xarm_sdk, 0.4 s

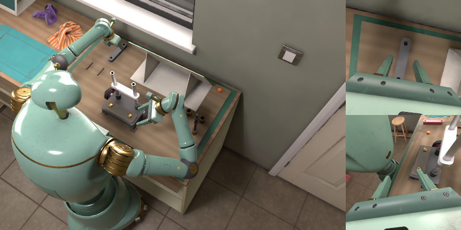R 344 -148 991, -38 66 -65, 87 50 0, 70. L 705 273 878, 34 -1 -94, -3 -100 0, 54. Base. Camera -167 -631 2248, 41 25 -88, 52 -85 0
right.set_servo_cartesian([344.3, -147.6, 990.8, -179.8, -49.7, 119.9])
right.set_gripper_position(541)
left.set_servo_cartesian([705.4, 273.4, 878.1, 180.0, -19.9, -2.0])
left.set_gripper_position(417)
base.move(0.0, 0.0, 0.0)

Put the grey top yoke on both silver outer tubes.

right.set_servo_cartesian([344.2, -147.7, 990.7, -179.8, -49.7, 119.9])
left.set_servo_cartesian([701.9, 272.2, 852.5, 179.9, -20.0, -1.9])
